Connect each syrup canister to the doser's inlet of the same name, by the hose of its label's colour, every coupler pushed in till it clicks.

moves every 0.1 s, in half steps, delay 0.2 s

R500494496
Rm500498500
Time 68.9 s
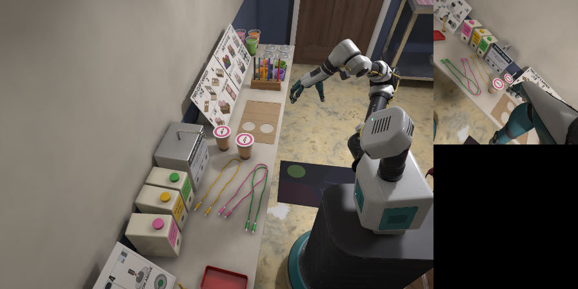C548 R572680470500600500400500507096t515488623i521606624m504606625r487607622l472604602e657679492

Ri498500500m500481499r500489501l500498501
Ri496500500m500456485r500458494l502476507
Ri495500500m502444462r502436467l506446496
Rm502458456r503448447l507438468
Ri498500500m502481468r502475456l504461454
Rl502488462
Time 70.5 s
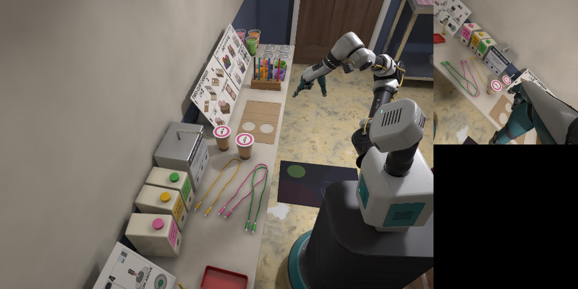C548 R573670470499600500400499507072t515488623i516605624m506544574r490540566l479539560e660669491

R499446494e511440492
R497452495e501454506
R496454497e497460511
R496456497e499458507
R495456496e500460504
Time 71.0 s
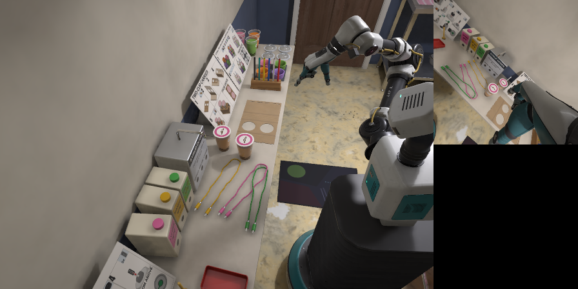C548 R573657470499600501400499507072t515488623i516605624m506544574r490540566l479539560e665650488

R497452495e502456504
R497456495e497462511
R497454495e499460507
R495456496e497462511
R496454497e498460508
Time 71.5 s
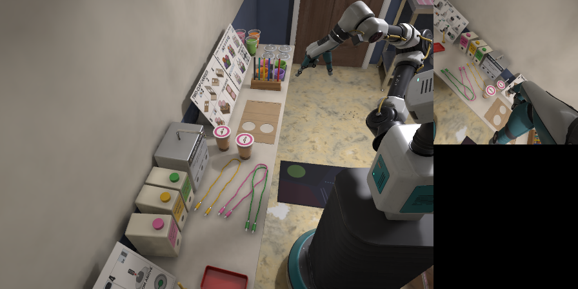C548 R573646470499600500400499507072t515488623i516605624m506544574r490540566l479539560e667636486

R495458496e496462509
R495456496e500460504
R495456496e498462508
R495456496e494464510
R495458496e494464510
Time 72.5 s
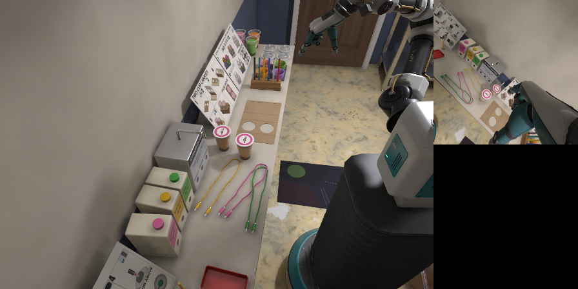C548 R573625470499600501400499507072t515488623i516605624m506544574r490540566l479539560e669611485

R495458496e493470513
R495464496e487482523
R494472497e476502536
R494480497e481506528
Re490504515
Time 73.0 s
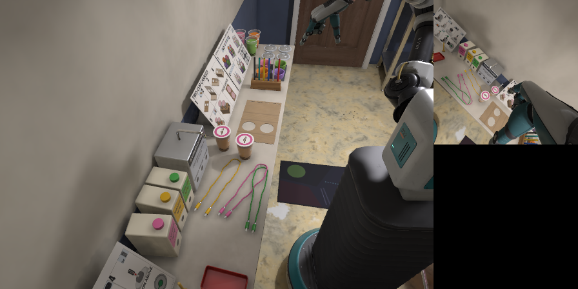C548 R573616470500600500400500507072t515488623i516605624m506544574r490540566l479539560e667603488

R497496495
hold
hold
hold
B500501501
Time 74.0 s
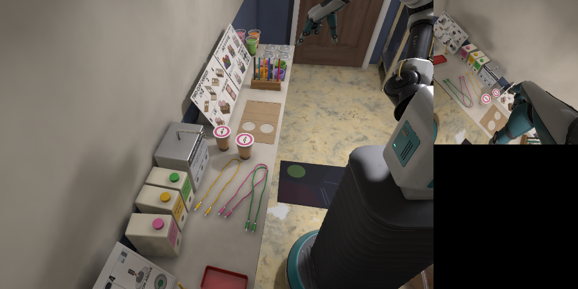C548 R564616462499600499400499501072t515488623i516605624m506544574r490540566l479539560e656601483

B528551564
R497488490 B529554568
R501488497 B529555569
B529554567
R504494498 B527549561
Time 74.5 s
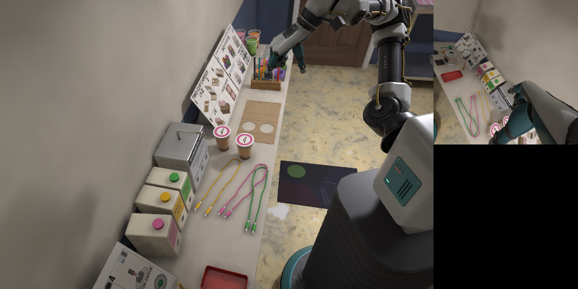C548 R529615414500600500403500477072t515488623i516605624m506544574r490540566l479539560e615601459

B523542553
B519533543
B513523530
B507512515
hold
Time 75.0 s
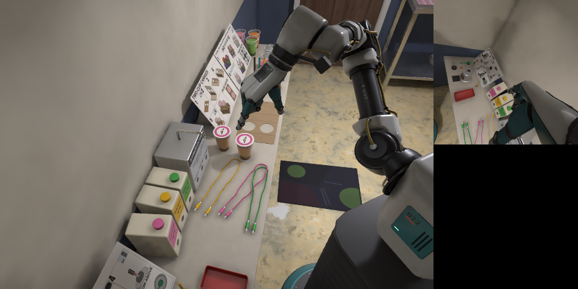C548 R512615373500600501408500460072t515488623i516605624m506544574r490540566l479539560e586604435

R505498509
hold
hold
hold
hold
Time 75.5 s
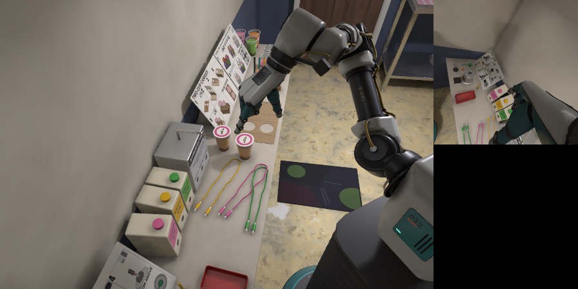C548 R512615374500600499409500459072t515488623i516605624m506544574r490540566l479539560e586603434

hold
hold
hold
hold
R499496494
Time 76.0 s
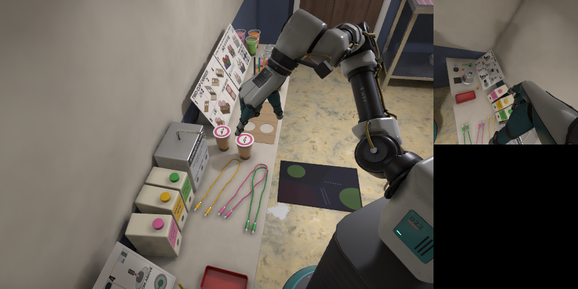C548 R512615373500600500409500459072t515488623i516605624m506544574r490540566l479539560e586603434

R497498490500502500500
R493498490499504498500
R486500491495506496500
R483504493494508494500
R477508492493510495500
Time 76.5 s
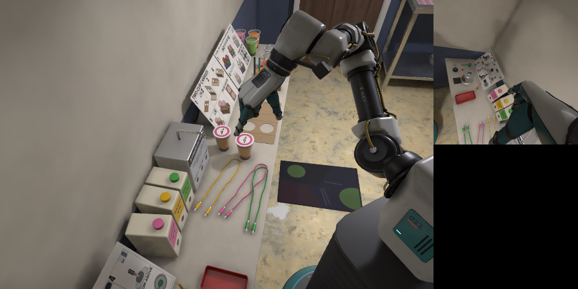C548 R511616372502600497407501462072t515488623i516605624m506544574r490540566l479539560e585603434

R472510490492512493500
R469512489490516490500
R467514489488518491500
R461520487487520489500
R457524487484524488500
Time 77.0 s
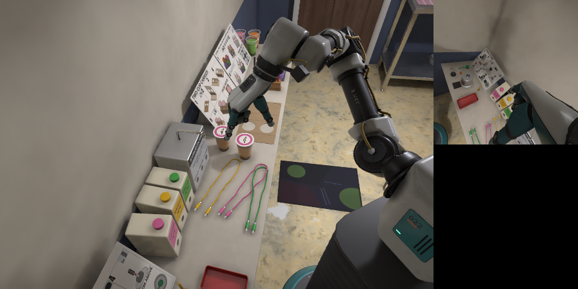C548 R504620371508599488404505474072t515488623i516605624m506544574r490540566l479539560e575608435

R452530487483528486500
R449536485483530484500
R449540485483532482500
R448546483481536481500
R447554481481540481500e432582487
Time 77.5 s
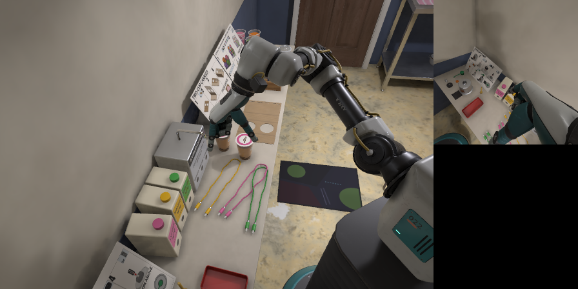C548 R492630368516594469401516497072t515488623i516605624m506544574r490540566l479539560e561618434

R445564482480542479500e435584481
R445570482480544476500e448578480
R448578483480548475500e453580476
R452586483481550474500e460584472
R457596483483552473500e468590470
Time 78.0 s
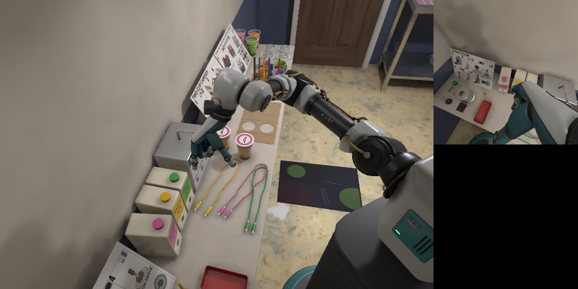C548 R477648364517581444413540531072t515488623i516605624m506544574r490540566l479539560e545640430

R462604484484556470500
R467612486486560469500
R475618488488562470500
R483624493491562471500
R488630499496564471500
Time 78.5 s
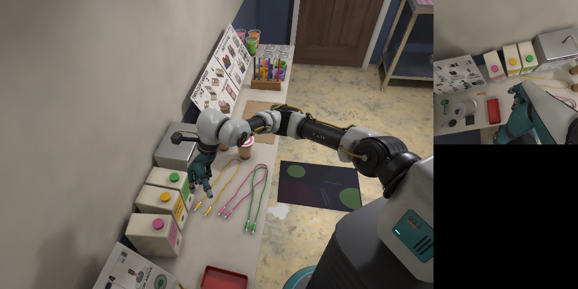C548 R466681360501567426459568561072t515488623i516605624m506544574r490540566l479539560e539666420

R493632508501564477500
R500634521508560482500
R504626532514556488500
R507608539519548492500
R513596545523540497500
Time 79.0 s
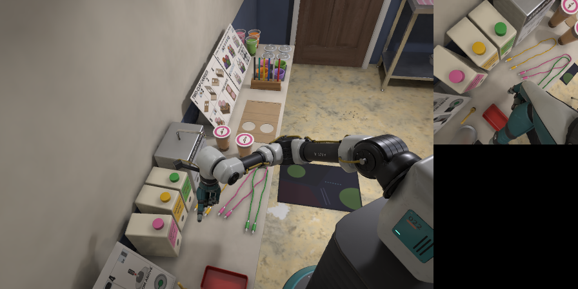C548 R464714365476571433506569572072t515488623i516605624m506544574r490540566l479539560e545691407

R518584550527532499500
R522574549530526500500
R526564548530524500500
R528556544530520500500
R532550542530518500500
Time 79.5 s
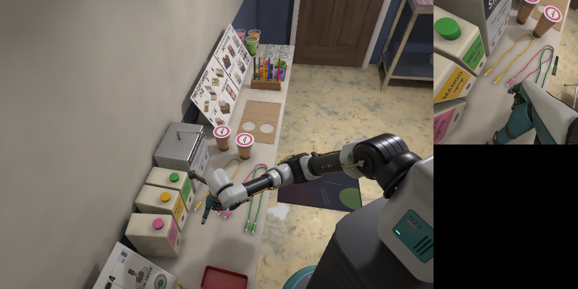C548 R469738379461584461530551580072t515488623i516605624m506544574r490540566l479539560e555704398

R535544540530516500500
R535538536530512500500
R535532531527510499500
R538528527527508499500
R537524523524508498500
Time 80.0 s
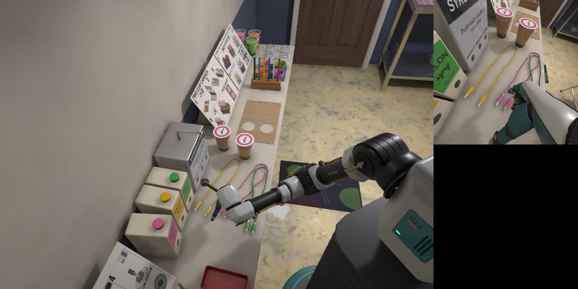C548 R478750391459591490542529586072t515488623i516605624m506544574r490540566l479539560e564711391

R536520519522508499500
R532516517522506499500
R529514512520504498500
R525510509517502498500
R523506508514502497500
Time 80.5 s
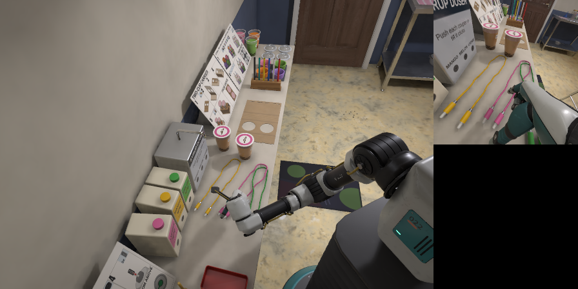C548 R488756397460591511547510587072t515488623i516605624m506544574r490540566l479539560e572715386

R521506505511502499500
R515504503509502500500
R510500501506502499500
R507498501504500500500
hold
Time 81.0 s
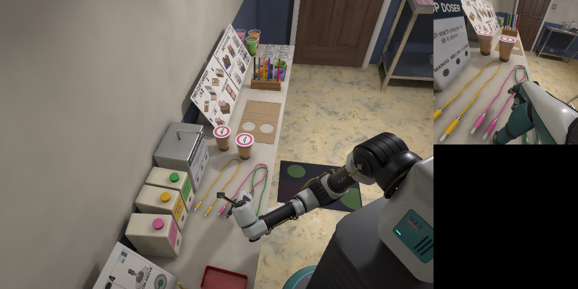C548 R492758399462590521549501587072t515488623i516605624m506544574r490540566l479539560e575717383

hold
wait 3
R500496496
hold
R501496497
hold
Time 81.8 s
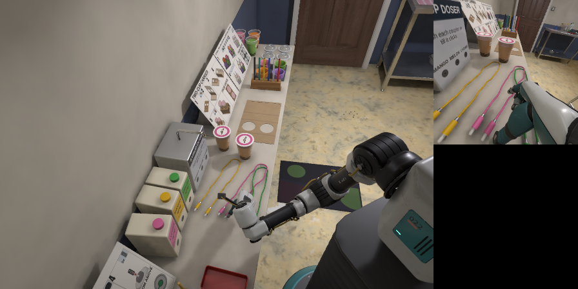C548 R493758399462590521549500587072t515488623i516605624m506544574r490540566l479539560e576717383

hold
R492502498499506498500t500508501i499493501
R479506495499510498500t500512501i499489501
R467512493499516498500t500514501i500487501
R458516493500520496500t500511497i500487493
R458518493500520496500t500511491i500487487
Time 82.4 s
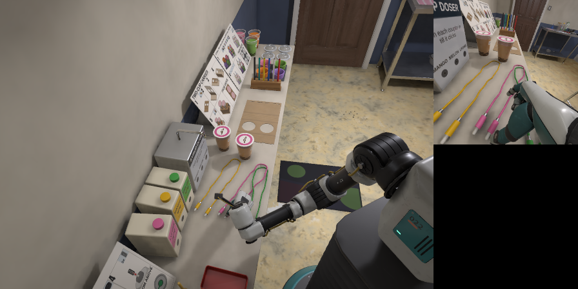C548 R488760399465591524556500583053t515501624i515593625m506544574r490540566l479539560e570717380

R464522492499516498500t501513483i501488483
R477530494497510499500i501490488
R490536499t501511490i502490495
R500534500500502500500t500511496i501490499
R504528500t501510499i501495500
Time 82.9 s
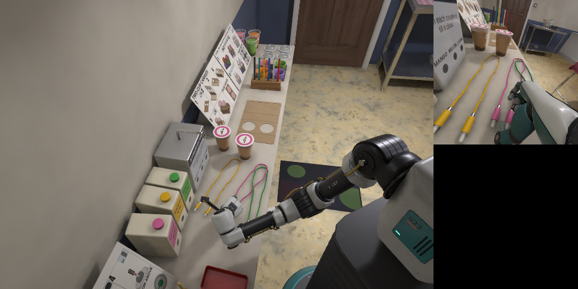C548 R480768398470592526565500576028t517516608i516575608m506544574r490540566l479539560e557714372

R502518499t500502500i500496500
R503510496t500499500
R507502492t500498500
R513500486t500501500
R520500482t500503499i501496499l500500499
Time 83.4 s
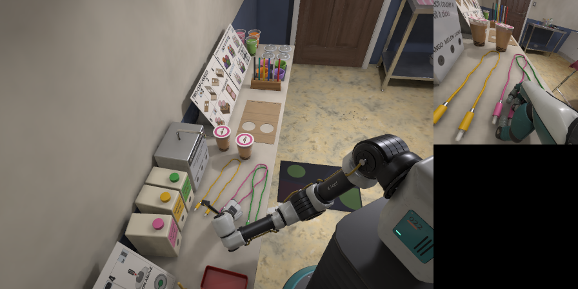C548 R481773398470592527565499576018t517523607i517568608m506544573r490540566l479539560e557715370

R524500480t500507498i501493497m500500497r500500497l501500497
R522498481t500507498i501492497
R515494485t500501500i500498500m500500497r500500497
R508490493t500499500i500500501m500500497r500500497l500500498
R498480501500496500500t500497501i499506502m500500502r500500502l500500502
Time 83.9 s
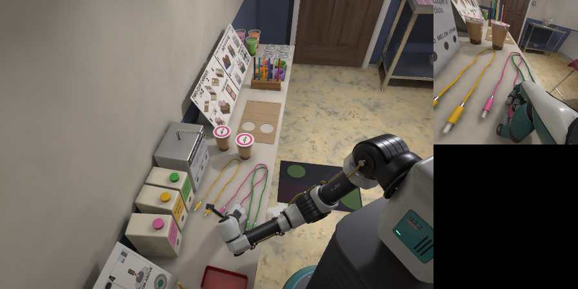C548 R486773393470592526565500576008t517530605i518561606m506543571r490540563l479539557e561717368

R502498499500500500500t500498501m500499503r500500502l500500502
Rm500500505r500501503l500500502
Rr500500502l500500502
Ri500501500
hold
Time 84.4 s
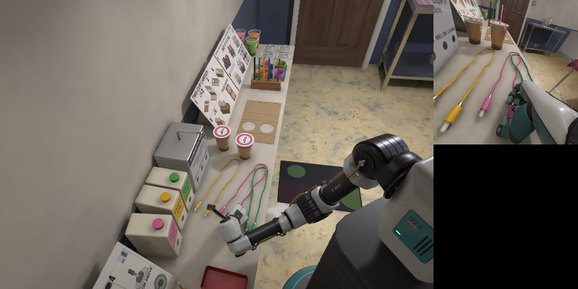C548 R486773393470592526565500576014t517526606i517567608m506543574r490541565l479539559e562717369

hold
R498488501500498500500
R497476504500494500500
R499466510500484500500
R498460513500474500500t500501500
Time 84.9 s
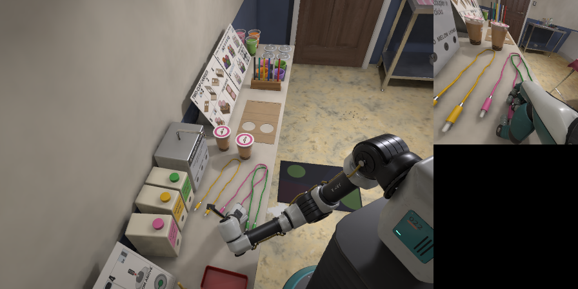C548 R486771393469592525563500577014t517526606i517568608m506543574r490540566l479539560e562717370

R498466513500466500500
R498478513501462502500
R499490510501462502500i500499500
R499494510500462500500
R498496508500462500500t500502499i500497499m500500499r500500499l500500499
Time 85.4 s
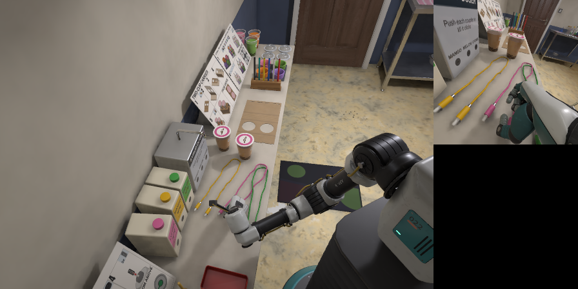C548 R485764397463592515537500593014t517527606i517568608m506543574r490540566l479539560e571717379

R498496508500462500500t500499500i500499500m500501500r500501500l501500500
R498496508500462500500t500502499i500498499m500500499r500500499l500500499
R499496510500462500500t500499500i500500501m500500501r500500501l501500500
R499496510500462500500t500500501
R496496509501462502500t500500501
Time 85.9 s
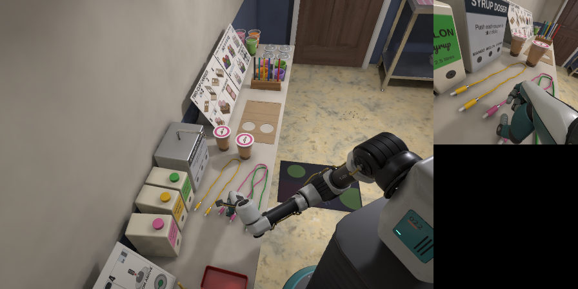C548 R484764399461592501502500600012t517528606i517566607m506543574r490540565l479539559e580714391

R496496509499462503500
R498496508498462501500
R497498511500462500500
R495500512500462500500
R494500510500462500500
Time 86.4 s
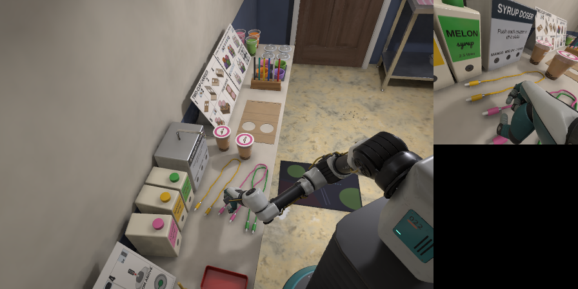C548 R483764402463592486464500593012t517528607i517566608m506543575r490540566l479539559e586707406

R495500507500462500500
R496500509500462500500
R494500510500462500500
R494502510500462500500
R494502510500464500500
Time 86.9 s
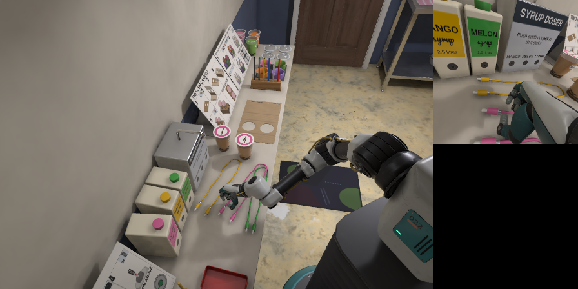C548 R481765404469592474436500576012t517528607i517566608m506543575r490540566l479539559e586695419

R495498507498470501500
R497498504498478501500
R498498501500488500500
hold
hold
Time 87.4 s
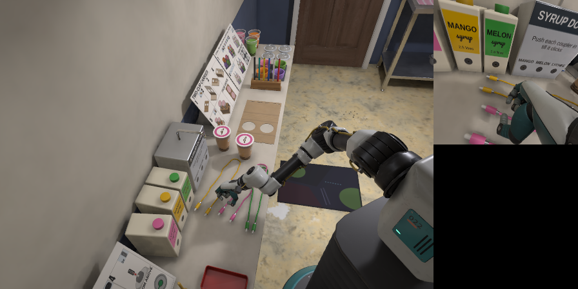C548 R481765406476591467419500559012t517528607i517566608m506543575r490540566l479539559e584689425

hold
R497504490
R491512484500502500500
R488520477
R486524474
R488524477500502500500
